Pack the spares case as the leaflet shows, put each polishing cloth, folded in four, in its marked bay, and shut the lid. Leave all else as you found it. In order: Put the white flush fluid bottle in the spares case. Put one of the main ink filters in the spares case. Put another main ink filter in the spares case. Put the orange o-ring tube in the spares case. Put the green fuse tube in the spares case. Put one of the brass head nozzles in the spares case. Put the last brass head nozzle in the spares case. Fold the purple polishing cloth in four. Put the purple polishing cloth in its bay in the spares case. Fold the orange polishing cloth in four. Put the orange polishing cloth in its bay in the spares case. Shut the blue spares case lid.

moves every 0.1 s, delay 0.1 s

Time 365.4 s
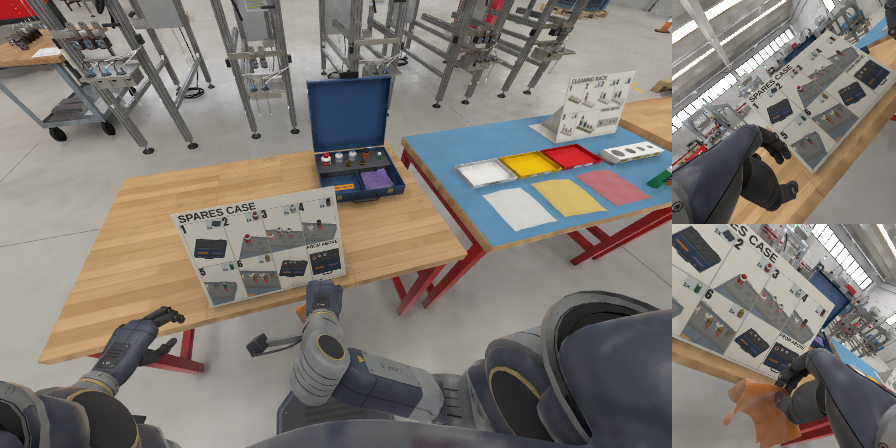C552 R491637296500598518497482598000t516542622i523557624m506555624r490543556l478542551e558633247 L409638280503591542493542410031t515476624i523431625m507430625r490460566l479461559e472628220 E492552

hold
hold
hold
hold
hold
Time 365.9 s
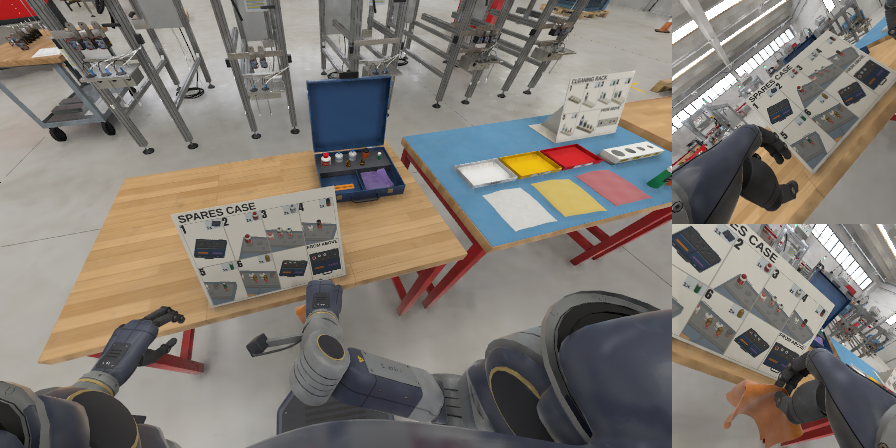C552 R491637296500598518497482598000t516542622i523557624m506555624r490543556l478542551e558633247 L409638280503591542493542410031t515476624i523431625m507430625r490460566l479461559e472628220 E492552

hold
hold
hold
hold
hold
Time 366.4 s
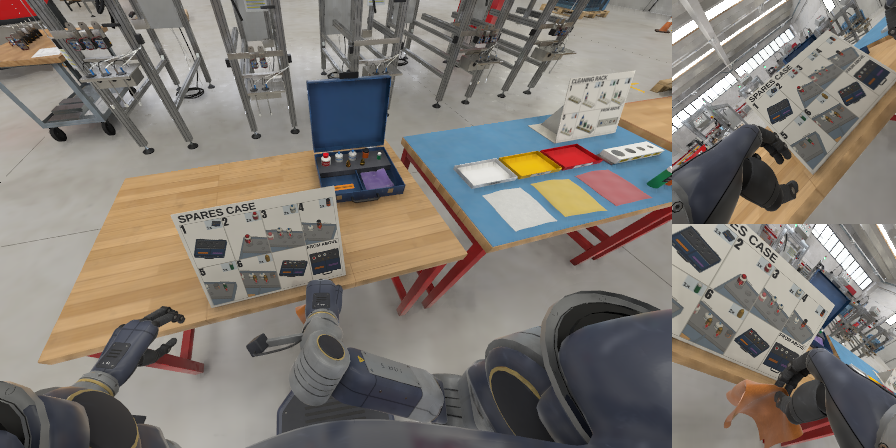C552 R491637296500598518497482598000t516542622i523557624m506555624r490543556l478542551e558633247 L409638280503591542493542410031t515476624i523431625m507430625r490460566l479461559e472628220 E492552

hold
hold
hold
hold
hold
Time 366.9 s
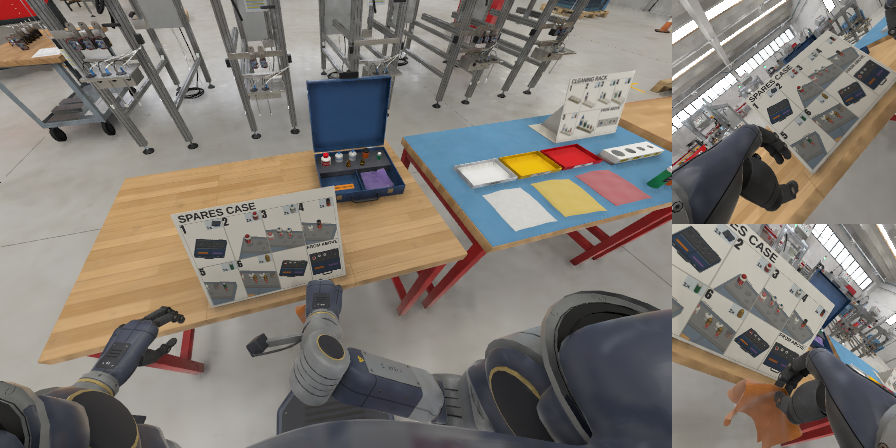C552 R491637296500598518497482598000t516542622i523557624m506555624r490543556l478542551e558633247 L409638280503591542493542410031t515476624i523431625m507430625r490460566l479461559e472628220 E492552

hold
hold
hold
hold
R514499504499503500500
R529498508499506500500
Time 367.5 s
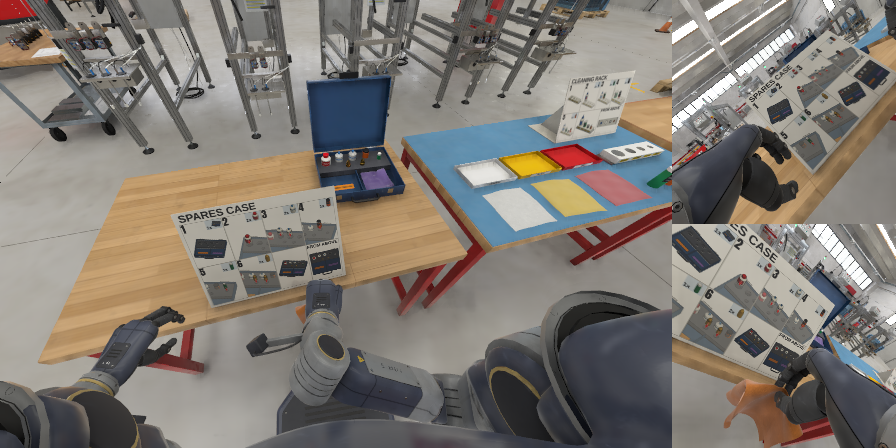C552 R491637296500598518497482598000t516542622i523557624m506555624r490543556l478542551e558633247 L409638280503591542493542410031t515476624i523431625m507430625r490460566l479461559e472628220 E492552

R534498508499507500500
R534498507500507500500
R534498508500507500500
R534500509499506500500
R533501508499506500500
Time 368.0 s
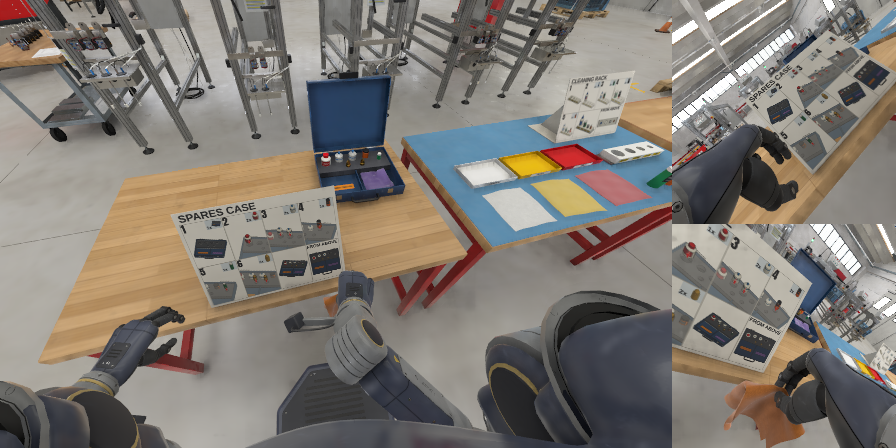C552 R510637301502599515510485598000t516542622i523557624m506555624r490543556l478542551e561629226 L409638280503591542493542410031t515476624i523431625m507430625r490460566l479461559e472628220 E492552

R532501507499507500500
R531501507499507500500
R531500507499507500500
R532499507499507500500
R531499506499507500500
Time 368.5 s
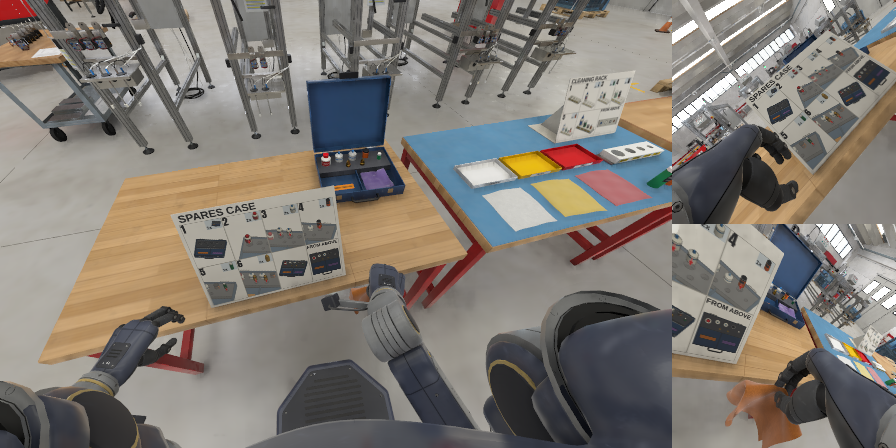C552 R527637305503599512522487597000t516542622i523557624m506555624r490543556l478542551e560624215 L409638280503591542493542410031t515476624i523431625m507430625r490460566l479461559e472628220 E492552

R530499505499506500500
R531499505499506500500
R531499506499506501500
R531499506499506501500
R530499505499506500500
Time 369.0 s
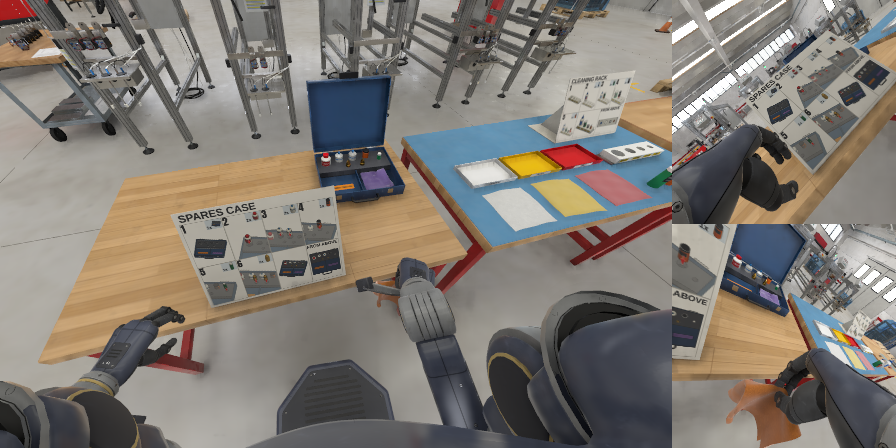C552 R545637308503600509534490594000t516542622i523557624m506555623r490543556l478542551e556622211 L409638280503591542493542410031t515476624i523431625m507430625r490460566l479461559e472628220 E492552

R529499504499506500500
R530499504499506500500
R530498504499505500500
R528498505499505500500
R527499505499506500500
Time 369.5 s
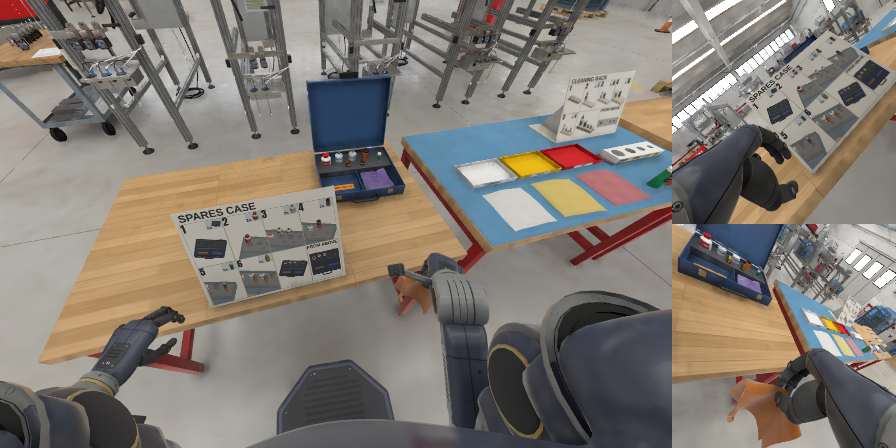C552 R561636311503600507543492590000t516542622i523556624m506555623r490543556l478542551e550624214 L409638280503591542493542410031t515476624i523431625m507430625r490460566l479461559e472628220 E492552

R528500505499506500500
R526500504499505501500
R516500502499503501500
hold
R501500499500501499500
